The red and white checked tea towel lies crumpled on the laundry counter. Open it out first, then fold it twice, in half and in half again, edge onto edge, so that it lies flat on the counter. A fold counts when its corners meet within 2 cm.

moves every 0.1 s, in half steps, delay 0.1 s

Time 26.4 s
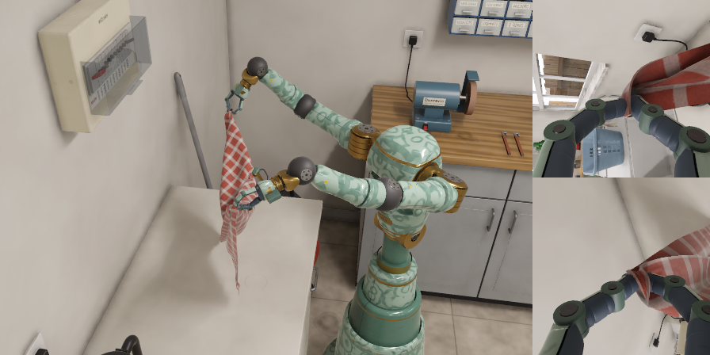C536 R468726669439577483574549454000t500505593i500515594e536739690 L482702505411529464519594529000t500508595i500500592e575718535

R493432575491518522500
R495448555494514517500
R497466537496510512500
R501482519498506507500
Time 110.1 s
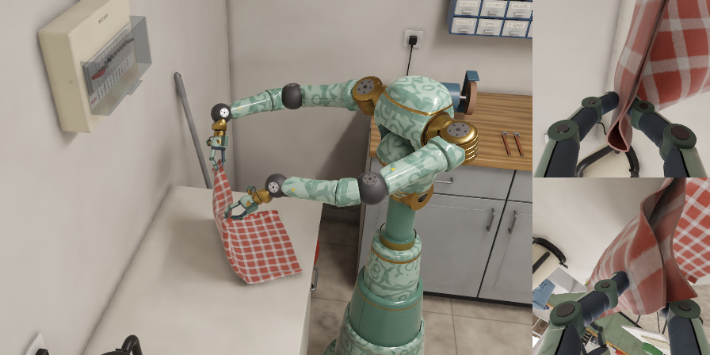C536 R461756623490579439574547548000t500500596i500509599e524720671 L473756561421562499561579503000t500505599i500494599e569722547

hold
hold
hold
hold
L509496501
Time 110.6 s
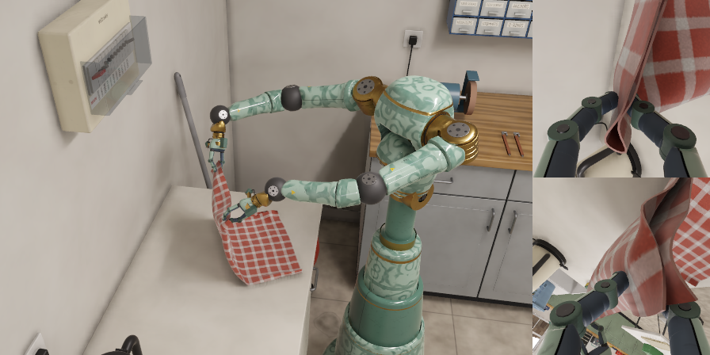C536 R460758623490579439574547548000t500500596i500509599e524720671 L472758560419559499559581503000t500505599i500494599e569723548

R506496500499500503500 L509494501
L509496501
R504496500
hold
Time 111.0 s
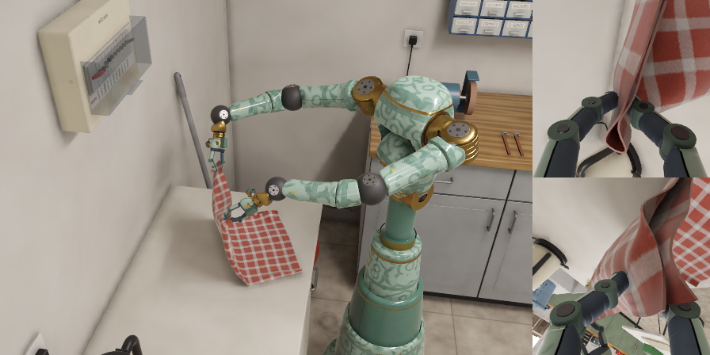C536 R460758623489578439574548548000t500500596i500509599e524720671 L472758561419559499559581503000t500505599i500494599e569723547

hold
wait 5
R509518501501502497500 L510516503502500493500
R514540503 L517538505503500486500
R526558507500500496500 L526558507504500482500
